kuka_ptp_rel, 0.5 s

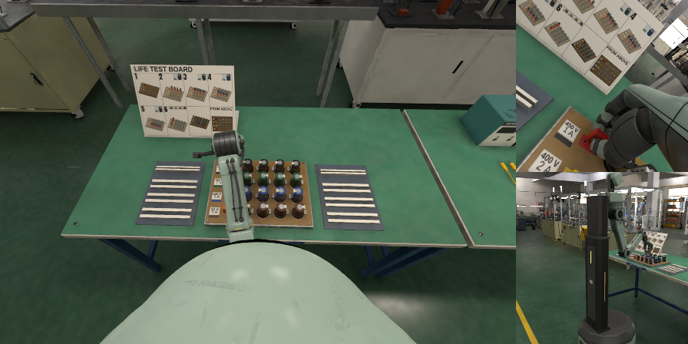R joints -11 16 110 -7 -90 9, 641 101 71, -1 -1 -100, 100 0 -1, 10, tips 20 40 148, 29 69 150, 8 68 150, -13 52 67. Torso joints 600. Base. Head 0 55. Camera 102 0 769, 57 0 -82, 0 -100 0

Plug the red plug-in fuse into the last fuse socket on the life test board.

PTP_REL {A1 0.25, A2 -0.96, A3 0.00, A4 0.87, A5 2.10, A6 -1.32}
GRIP(0.0)
